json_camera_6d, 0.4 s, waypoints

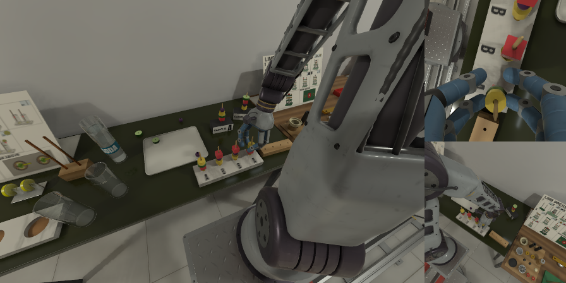R 144 14 552, -19 81 55, -62 -54 57, 19, tips 18 -17 147, 18 17 147, -18 18 147, -18 -18 147. Base. Head -21 48. Camera 519, 0 -66 -75
{"arm": {"position": [0.144, 0.014, 0.552], "rotation": [-0.759, 0.235, -0.608, -0.623, -0.536, 0.570], "gripper": 0.019, "thumb": [0.018, -0.017, 0.147], "index": [0.018, 0.017, 0.147], "middle": [-0.018, 0.018, 0.147], "ring": [-0.018, -0.018, 0.147]}, "base": [0.000, 0.000, 0.000], "head": [-0.369, 0.844]}

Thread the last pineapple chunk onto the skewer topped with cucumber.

{"arm": {"position": [0.144, 0.014, 0.552], "rotation": [-0.758, 0.237, -0.608, -0.622, -0.543, 0.564], "gripper": 0.033, "thumb": [0.018, -0.025, 0.147], "index": [0.018, 0.025, 0.147], "middle": [-0.018, 0.014, 0.143], "ring": [-0.018, -0.014, 0.143]}, "base": [0.000, 0.000, 0.000], "head": [-0.369, 0.844]}
